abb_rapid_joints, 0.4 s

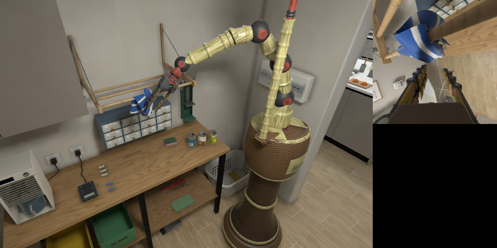R joints -64 16 15 85 24 26 58, 329 725 1486, 11 63 -77, -16 -75 -64, 45. Torso joints 538. Camera -699 1149 2130, 70 -43 -57, -53 -85 0
MoveAbsJ [-64.0,16.5,15.1,85.1,23.5,26.5,58.1], vmax, fine, tool0;
g_MoveTo 44.5;
Set_torso [537.9];

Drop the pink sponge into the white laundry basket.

MoveAbsJ [-64.2,14.6,15.4,86.9,23.5,26.3,58.2], vmax, fine, tool0;
g_MoveTo 69.6;
